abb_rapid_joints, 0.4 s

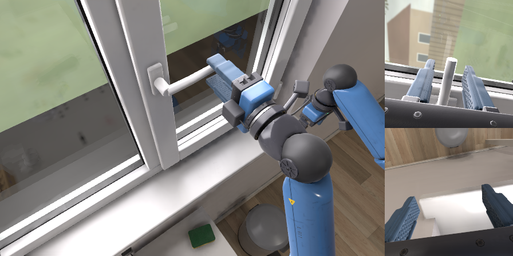R joints 0 48 64 0 -113 0, 683 -216 1144, 0 0 -100, 0 100 0, 94. L joints -13 44 99 -15 -54 99, 789 104 1489, 100 -1 0, 0 -1 -100, 42. Torso joints 830. Camera 518 339 1840, 46 -30 -84, -57 -82 -1
T_ROB_R: MoveAbsJ [0.0,48.2,64.4,0.0,-112.5,0.0], vmax, fine, tool0;
T_ROB_R: g_MoveTo 94.0;
T_ROB_L: MoveAbsJ [-12.8,43.8,99.4,-15.4,-54.2,99.5], vmax, fine, tool0;
T_ROB_L: g_MoveTo 42.2;
Set_torso [830.5];

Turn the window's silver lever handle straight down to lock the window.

T_ROB_R: MoveAbsJ [0.0,48.2,64.2,0.0,-112.5,0.0], vmax, fine, tool0;
T_ROB_L: MoveAbsJ [-12.3,45.6,95.2,-15.3,-51.9,99.9], vmax, fine, tool0;
T_ROB_L: g_MoveTo 0.3;
